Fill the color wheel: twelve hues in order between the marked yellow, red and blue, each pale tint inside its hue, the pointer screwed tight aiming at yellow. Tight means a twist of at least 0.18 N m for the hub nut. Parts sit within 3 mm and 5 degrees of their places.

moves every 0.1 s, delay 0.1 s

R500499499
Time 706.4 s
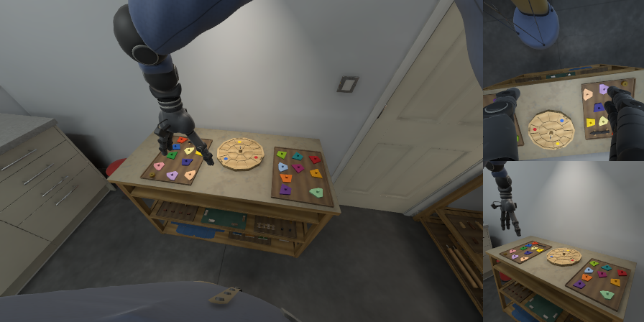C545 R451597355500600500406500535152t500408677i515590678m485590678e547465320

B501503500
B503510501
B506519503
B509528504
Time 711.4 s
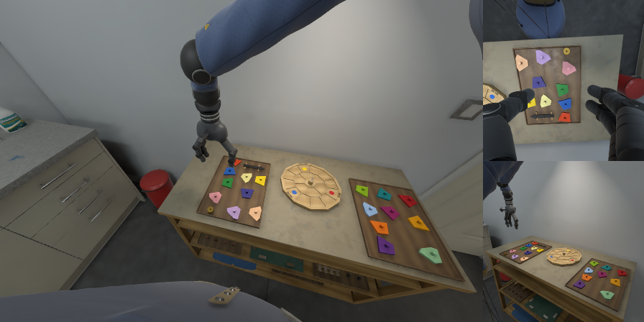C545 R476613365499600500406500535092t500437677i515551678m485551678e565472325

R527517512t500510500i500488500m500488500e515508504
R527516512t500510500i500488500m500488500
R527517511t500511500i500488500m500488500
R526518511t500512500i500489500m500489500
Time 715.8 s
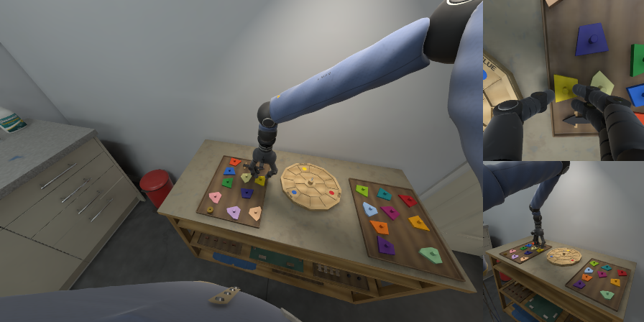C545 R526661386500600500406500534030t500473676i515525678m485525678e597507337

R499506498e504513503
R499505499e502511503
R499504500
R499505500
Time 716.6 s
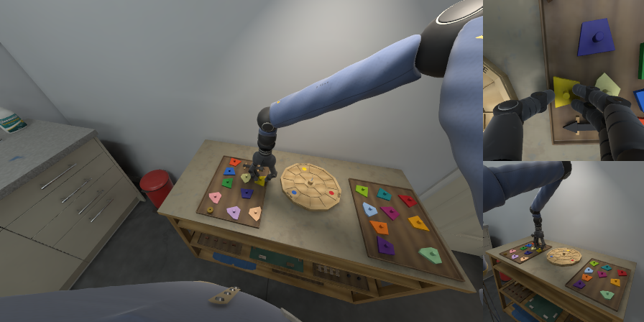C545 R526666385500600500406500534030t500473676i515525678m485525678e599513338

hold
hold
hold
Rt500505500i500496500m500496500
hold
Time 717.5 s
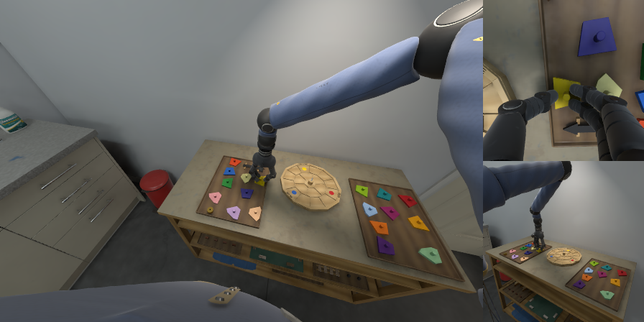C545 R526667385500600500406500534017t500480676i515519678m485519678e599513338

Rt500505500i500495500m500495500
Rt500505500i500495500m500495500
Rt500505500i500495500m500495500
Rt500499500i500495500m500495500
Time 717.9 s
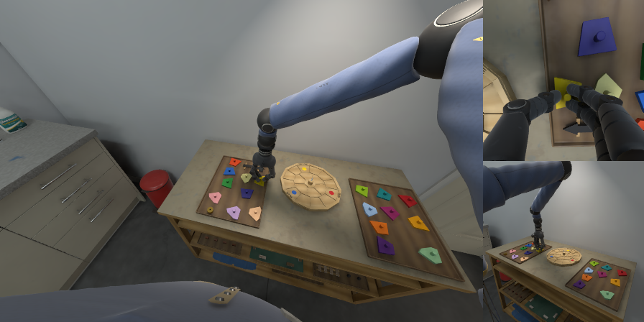C545 R526667385500600500406500534007t500485677i515514678m485515678e599513338

Rt500498500i500495500m500495500
Ri500495500m500499500
Rt500503499i500499499m500499499
Rt500507498i500498498m500497498
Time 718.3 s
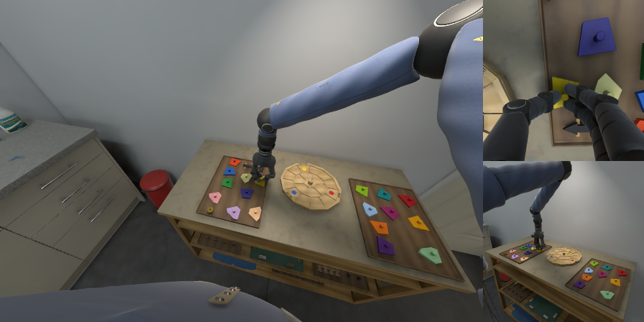C545 R526667385500600500406500534003t500484677i515509678m485510678e599513338

hold
R499498500
R499495500
R499491500
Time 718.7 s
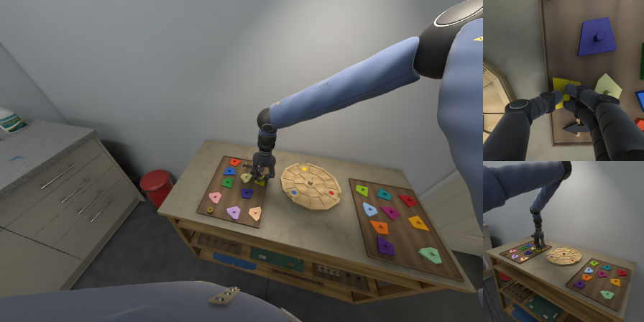C545 R526667386500600500406500534000t500488676i515510677m485510677e599513338

R499487499i500497499
R499483500m500497499
R501478501500498500500t500504498
R506477502500494500500e502483493
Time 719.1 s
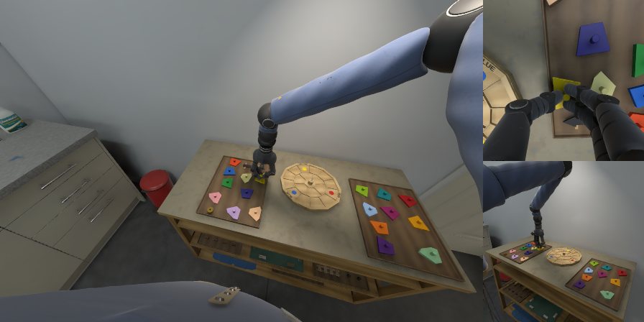C545 R526661386500600500406500534000t500488676i515510677m485510677e600510337

R512480503500490499500
R516486504499486499500
R517490506499484500500
R518494506500484500500e516504495
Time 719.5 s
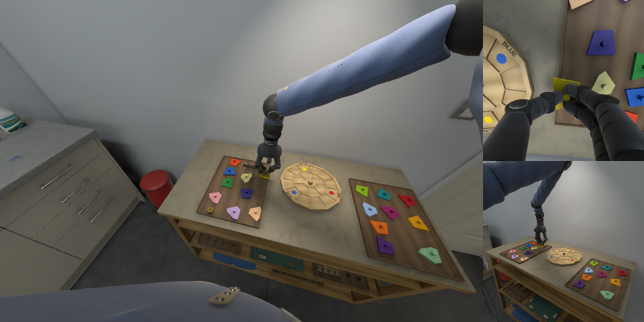C545 R533654388500600500401500517000t500488675i515510677m485509677e601502333

R519497506500483500500e519509496
R521499507500483500500e516508496
R520498507500483500500e516509497
R520499506500482499500e516510497
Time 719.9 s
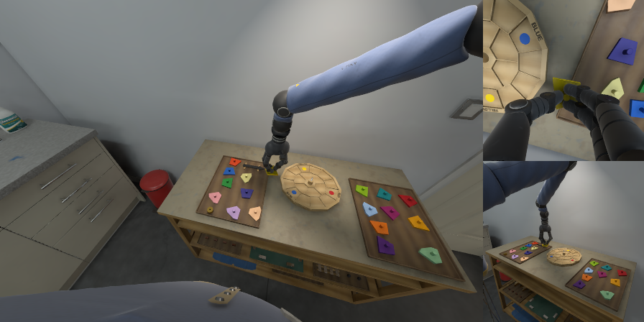C545 R541652391500600500400500492000t500489675i515510677m485509677e608503331

R520499506500482499500e514507496
R520499506500483500500e516510496
R520498506500483500500e516509496
R520499505500482499500e513507496
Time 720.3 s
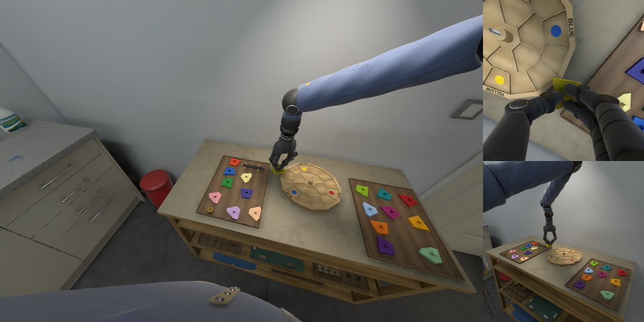C545 R551653394500600500406500465000t500489675i515510677m485509677e615506329

R520499505500482499500e514510496
R520499507500483500500e515510496
R520498507500483500500e512507496
R520498506500482499500e513509496
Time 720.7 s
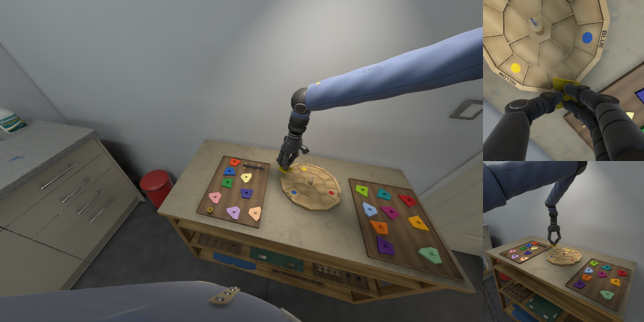C545 R560653396500600499419499441000t500489675i515510677m485509677e622509326

R520498507501482499500e512510496
R520498507500483500500e508503496
R520499505500483500500e507502496
R520498505500482499500e511507496
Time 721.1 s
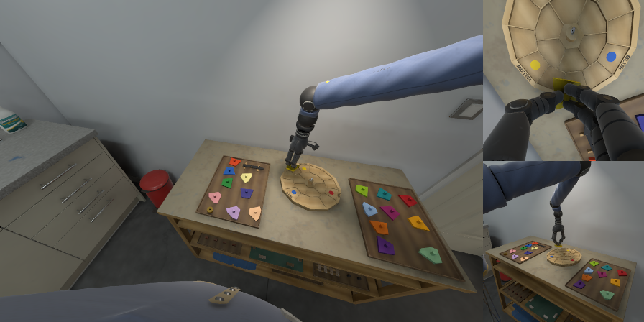C545 R569652399500600499438499422000t500489675i515510677m485509677e626511324

R520498506500482499500e511510496
R520498506500483500500e509507496
R519499506500483500500e510510497
R519500506500483500500e510511498
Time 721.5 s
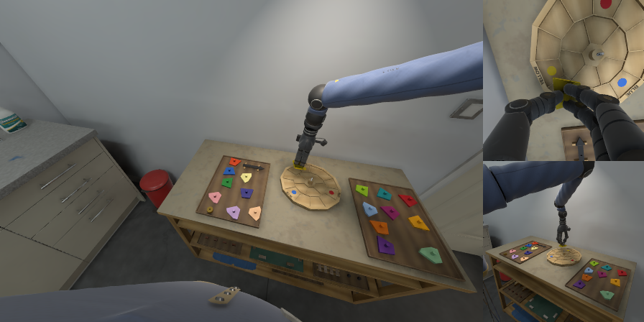C545 R580652403500600500464500407000t500489675i515510677m485509677e632514321

R519503506500483499500e505508499
R518504506501484499500e504507499
R515506505500486500500e507514499
R511508503500490500500e508518501
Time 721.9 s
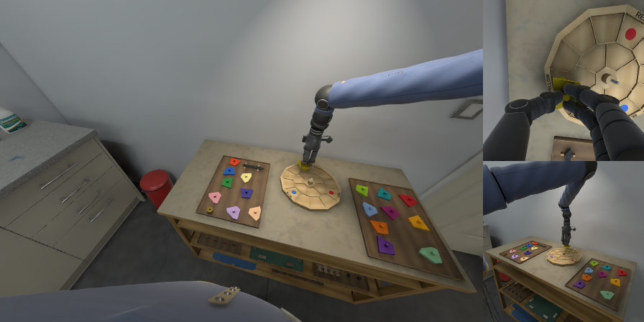C545 R587654405500600500485500401000t500489675i515510677m485509677e634515320

R505512501
R501511500501499499500
R498509500
R498504500
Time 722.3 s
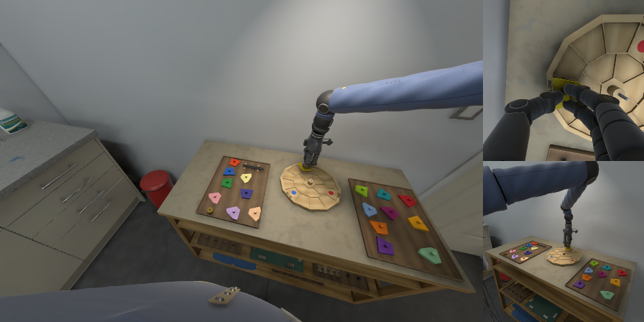C545 R589660406501600500492500400000t500489675i515510677m485509677e636522321

R499500499500500500500
hold
hold
hold
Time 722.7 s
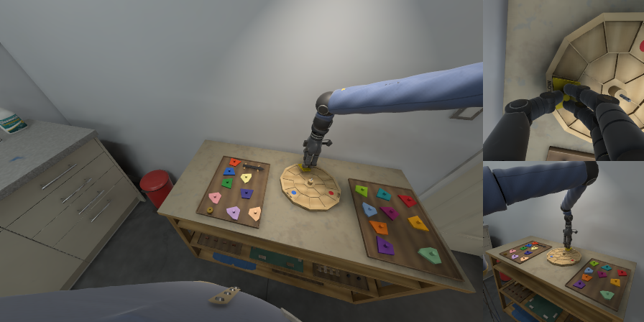C545 R589661406500600500492500400000t500489675i515510677m485509677e636522321

R498501501500503500500
R498504503500505500500
R498504503500505500500
R498503501500504500500
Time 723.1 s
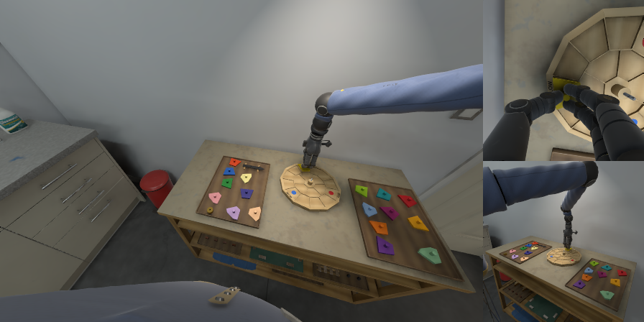C545 R589662407500600500487500401000t500489675i515510677m485509677e636524322

R498502500
hold
hold
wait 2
R499500499
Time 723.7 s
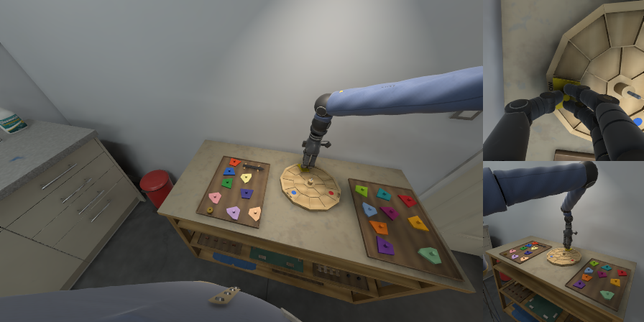C545 R589663407500600500484500401000t500489675i515510677m485509677e636525322

R499502499
R499503499
R499503499
R499502499
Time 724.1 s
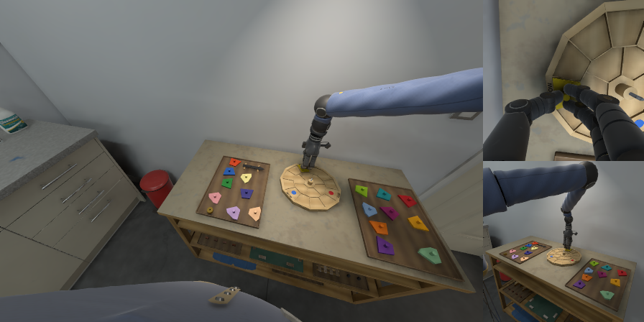C545 R589665407500600500484500401000t500489675i515510677m485509677e636526322

R499498499
hold
R498499500
hold
hold
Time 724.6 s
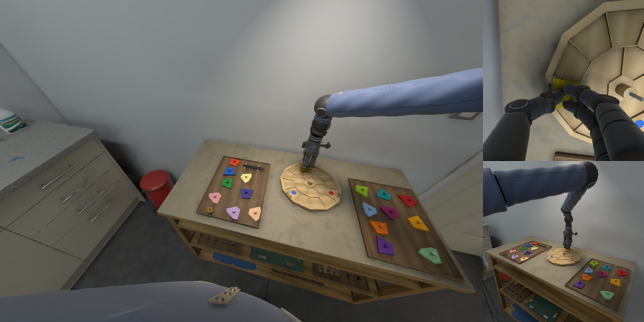C545 R589665407500600500484500401000t500489675i515510677m485509677e636526322

hold
Rt500503499i500498499m500498499
Rt500498500i500503500m500503500
Rt500491501i500509501m500509501
Rt500488501i500511501m500512501
Rt500489502i500511501m500511501
Rt500493501i500509501m500509501
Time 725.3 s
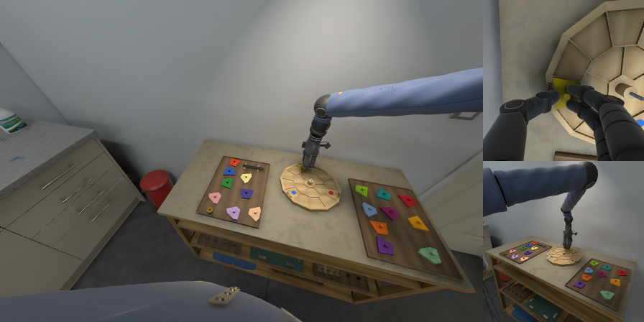C545 R589664407500600500484500401018t500478676i515519678m485519678e636526323

Rt500498500
Ri500505501m500505501
R499498499t500501500i500504500
R499496499i500503500
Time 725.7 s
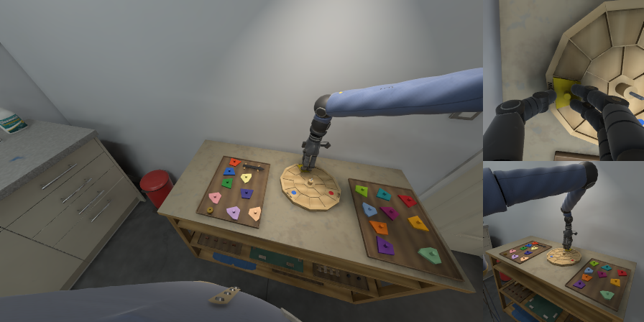C545 R589664407500600499484500401025t500476676i515523678m485523678e636526323

R499492499i500499500m500501500
R499487500i500497500m500497500
R500483499
R502478497i500498500
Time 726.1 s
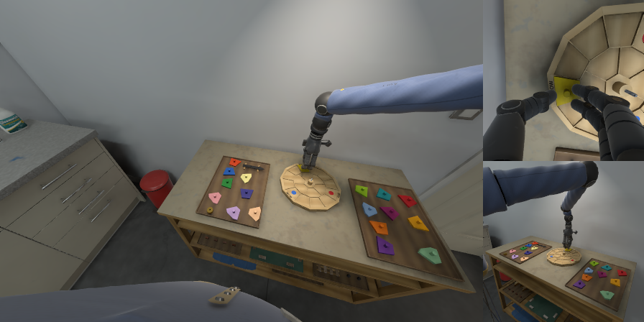C545 R589661407500600500484500401025t500477677i515524678m485524679e636524322

R508476493500502500500
R517479486500506500500i500499500
R524485479500508500500
R530489475500509500500e525495477
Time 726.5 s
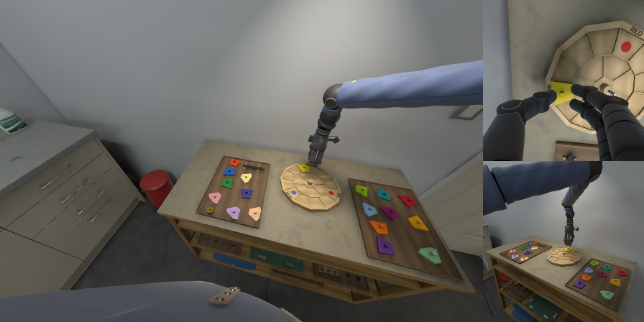C545 R595652403500600500479500402023t500477677i515522678m485522679e641519317

R532492473499510500500e526496475
R534495471499511500500e528500473
R536498470499511500500e529503470
R537499470500511500500e528504469
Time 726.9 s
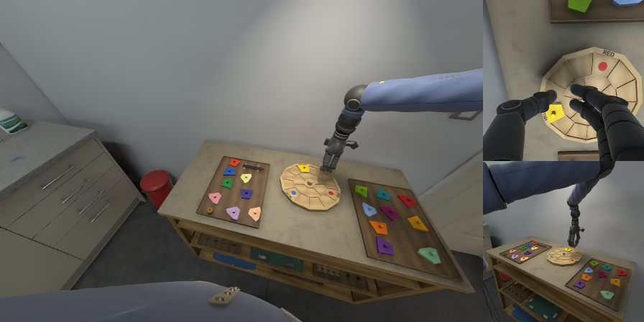C545 R609650391500600500464500407023t500477677i515522678m485522679e653517305

R537499470500511500500
R536499470499511500500
R536500470499511500500
R536499471500511499500e522504468
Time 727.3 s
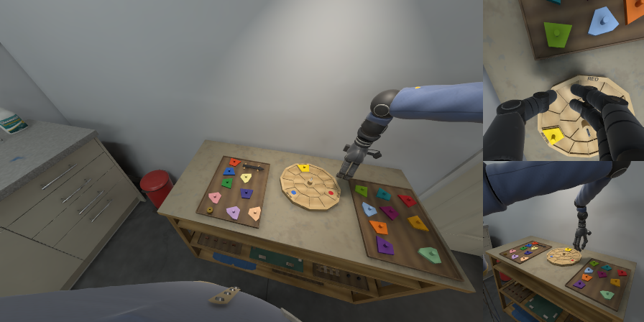C545 R626650378500600500449500414023t500477677i515522678m485522679e665518290

R535498470500511499500e521502467
R535497469499512500500e520504466
R535498469499512500500e520506465
R536498469500511500500e518507465
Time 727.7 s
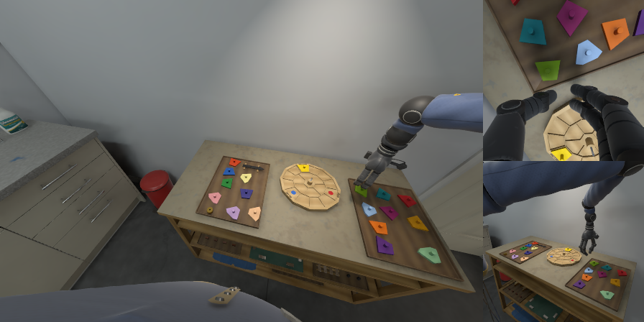C545 R642650365500600500434500424023t500477677i515522678m485522679e675519274

R536497471500511500500e517506465
R536499471499511500500e515508467
R536500473499511499500e513508469
R536501473500511499500e512509468
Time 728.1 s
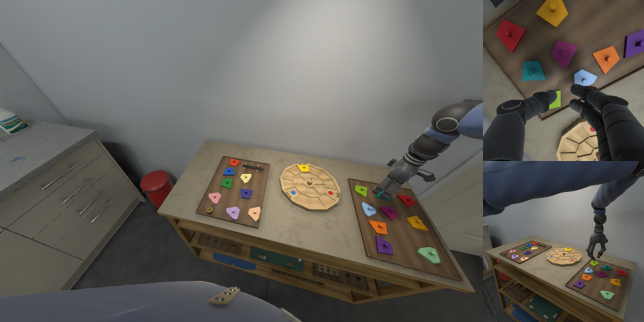C545 R658650353499600500423499437023t500477677i515522678m485522679e683521258

R536499472500511499500e512508466
R537498470500511500500e511509466
R536498469500511500500e509509467
R535500470499511499500
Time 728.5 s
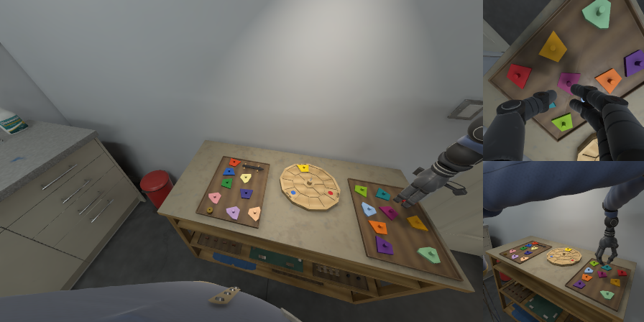C545 R677650339499600500412499452023t500477677i515522678m485522679e689525238

R533501472499510499500
R529504476500509500500
R522508482500507500500
R512510490500504499500
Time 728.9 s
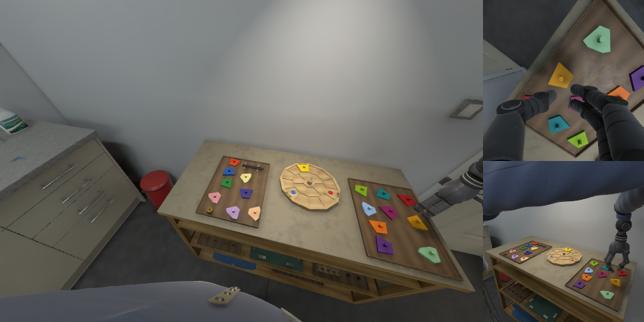C545 R690653329499600500406499465023t500477677i515522678m485522679e692530226

R503510496
R499507499e502511501
R498503499e502512501
hold
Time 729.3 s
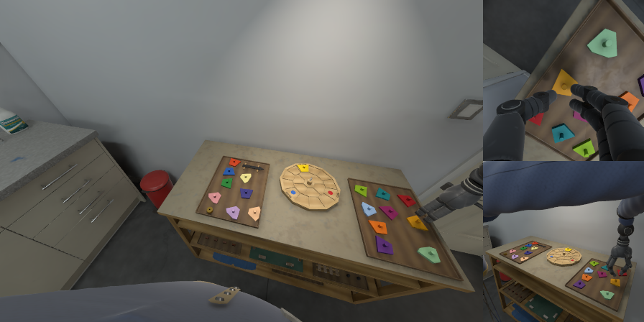C545 R691657328500600500406500466023t500477677i515522678m485522679e692533226

R499499499
hold
hold
hold
R499506499
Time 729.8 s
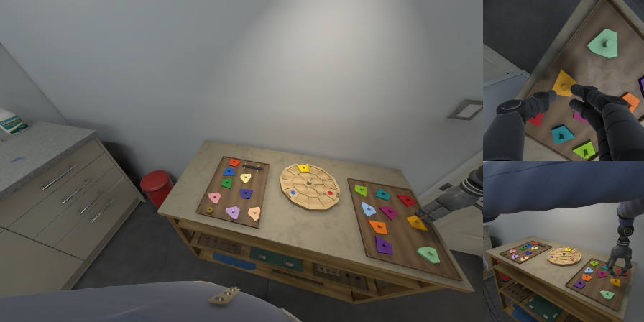C545 R691657328500600500406500466023t500477677i515522678m485522679e693534226

R499513499499501500500
R499516499
R499514499
R499511499
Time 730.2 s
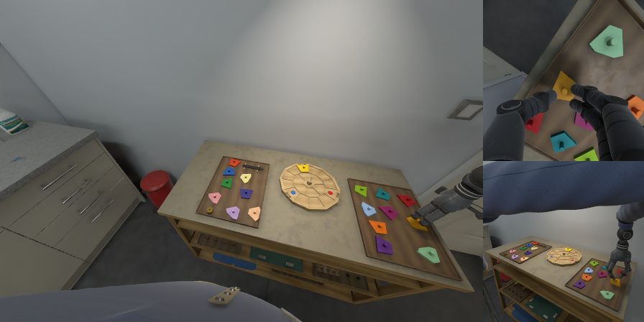C545 R691664328499600499406499466023t500477677i515522678m485522679e693536228

R499509499e501511501
R499506499e501512500
R499503499e501510499
R499500500e501506500
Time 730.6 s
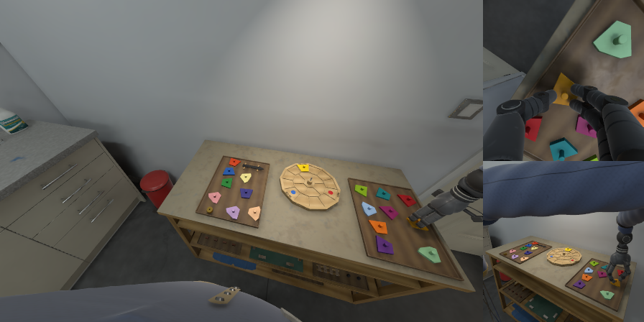C545 R691667328499600499406499466023t500477677i515522678m485522679e693539228

hold
hold
hold
hold
hold
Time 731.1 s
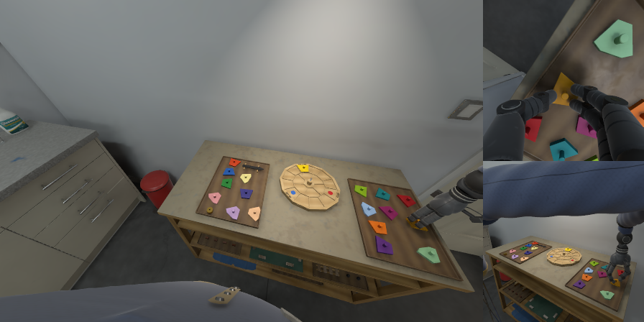C545 R692668328500600499406499466023t500477677i515522678m485522679e693541228

R499498499
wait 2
R499498500t500504500i500496500m500495500
Rt500505500i500495500m500494500
Rt500505500i500495500m500494500
R499498499t500505500i500495500m500494500
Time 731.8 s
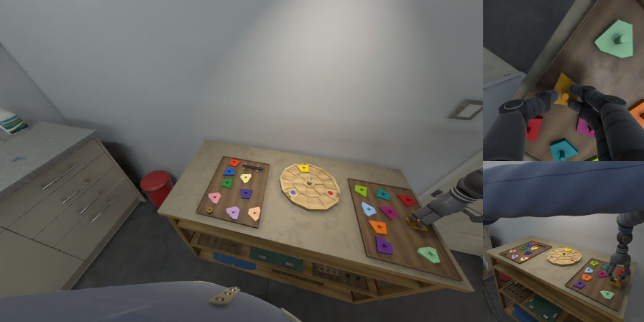C545 R692668328500600499406499466015t500480677i515518678m485518679e693541228

Rt500505500i500495500m500494500
Rt500505500i500495500m500494499
Rt500505500i500495500m500493499
Rt500505500i500495500
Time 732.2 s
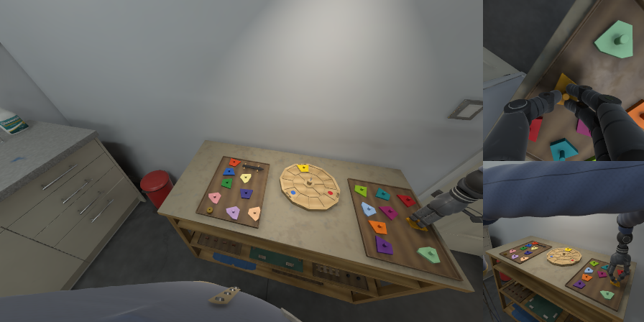C545 R692668328500600499406499466003t500486677i515513678m485511678e693541227

Rt500501500i500499500m500499500
Rt500503498i500498498m500499499
Rt500506497i500496498m500497498
hold
Ri500495499m500496499
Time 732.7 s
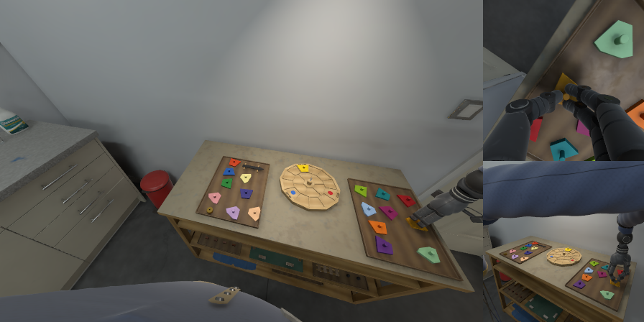C545 R692668328500600499406499466000t500489676i515511678m485508677e693541227

hold
Rt500505498i500496498
Ri500496498m500497499
hold
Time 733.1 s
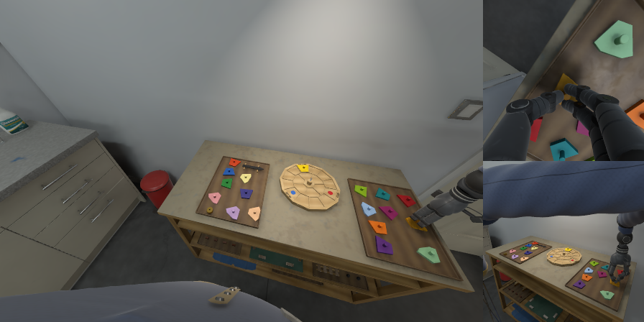C545 R692668328500600499406499466000t500489676i515510678m485507677e693541227

hold
R499496499
R499492499
R499488499
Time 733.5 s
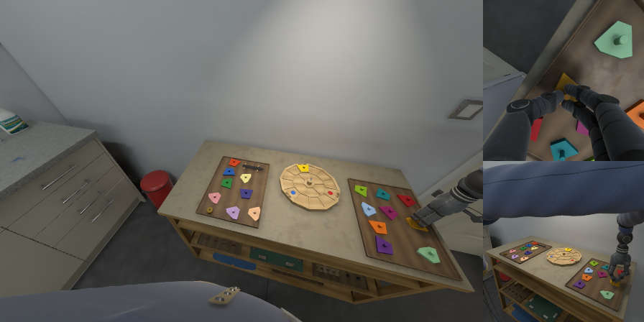C545 R692667328500600499406499466000t500490676i515510678m485507677e693541227

R498484500
R496479502500499500500
R492476505500498500500
R484478512500495500500
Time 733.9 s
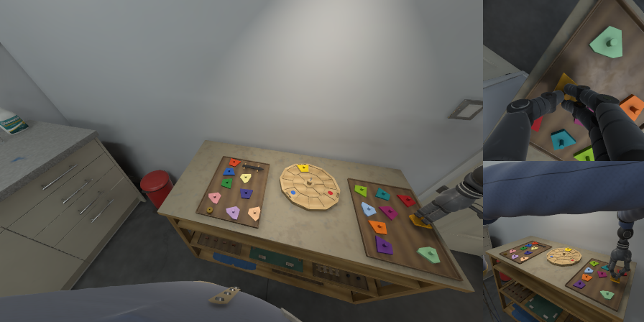C545 R691660328499600500406499466000t500490676i515510678m485507677e693539226

R476482520500492500500e496490522
R469487525500490500500e494489529
R465492527500489500500
R464496528500488500500
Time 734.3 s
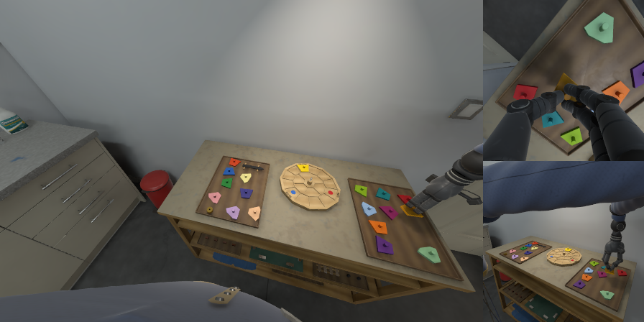C545 R680653337500600500411500454000t500490676i515510678m485507677e692534233

R464498530500487500500
R464498531500487500500e490494539
R463498531500488500500e488494539
R462497531500488500500e487496538
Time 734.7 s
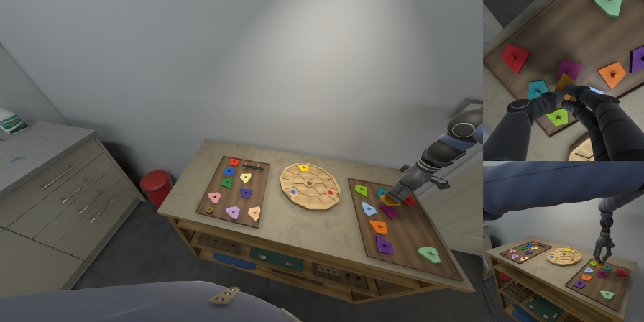C545 R663653352500600500423500436000t500490676i515510678m485507677e686530253

R462498530500488500500e487498537
R463497530501488500500e485497537
R463499530501487500500e484498537
R463499530501487500500e483500536
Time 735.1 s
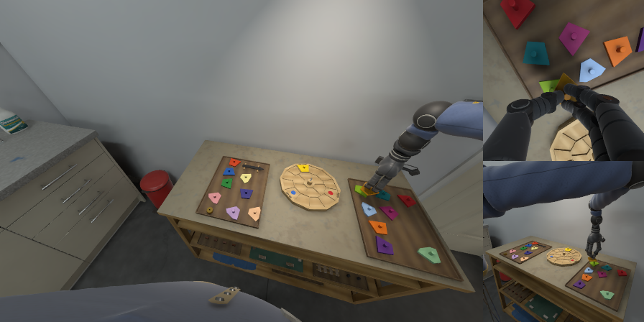C545 R647653366500600499437500423000t500490676i515510678m485507677e680528270

R463497531501488500500e481499536
R464499530500488500500e480500536
R464498530500487500500e478500536
R463499530500487500500e477500535
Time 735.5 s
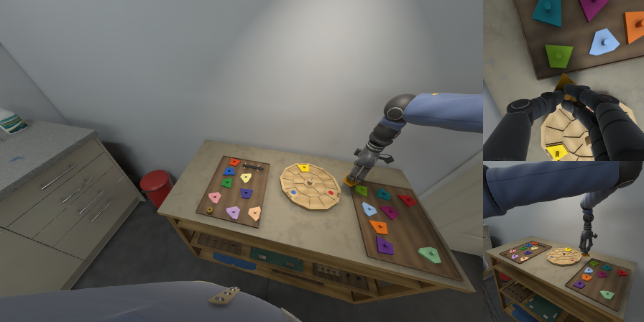C545 R634653378500600500450500413000t500490676i515510678m485507677e673527282

R464500530501488500500e476502535
R465499529501488500500e476501533
R465499529501488500500e475502532
R464500529501488500500e473503532
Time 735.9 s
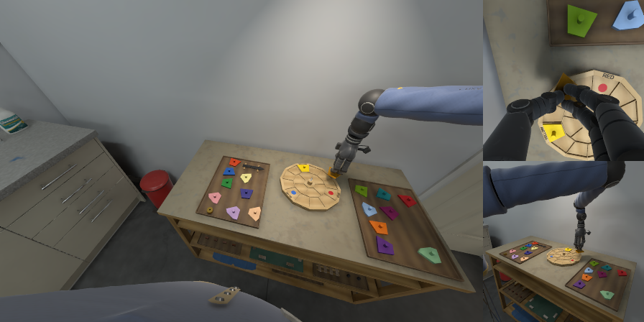C545 R619653390500600500468500405000t500490676i515510678m485507677e662526297

R465502528500488500500e472504531
R469506524500490500500e475507527
R475509518501492500500e480508522
R486510510
